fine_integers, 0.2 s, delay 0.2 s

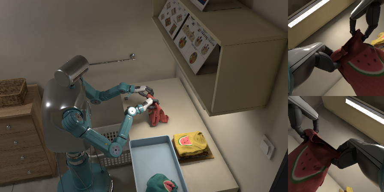R 626 -2 191, 69 28 -67, 62 25 74, 2, tips 16 42 122, 21 58 124, 4 59 124. L 622 129 182, 70 -22 -68, -64 21 -74, 1, tips 16 -42 123, 21 -58 125, 4 -58 125. Base. Camera 293 -1432 1378, 14 79 -60, 98 -20 -3
62558,-188,19072,14081,20912,9250,212,1621,4174,12202,2128,5834,12430,391,5938,12371,62175,12882,18237,-14779,20266,-8887,94,1629,-4210,12271,2074,-5814,12517,351,-5795,12518,0,0,0

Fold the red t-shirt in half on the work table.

59805,-98,16355,13933,20708,9493,0,1716,5117,11835,2070,5028,12128,404,5682,12268,59761,12733,15617,-14667,20072,-9170,0,1650,-5342,11858,2030,-4797,12101,418,-5386,12342,4,5,0
